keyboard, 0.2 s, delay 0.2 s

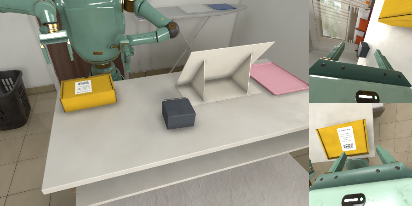R -431 407 839, 9 97 -24, -93 0 -36, 90. L -138 467 933, 22 14 -97, -5 99 13, 90. Base. Camera 1400, 0 62 79, 100 1 0

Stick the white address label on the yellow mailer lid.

esc
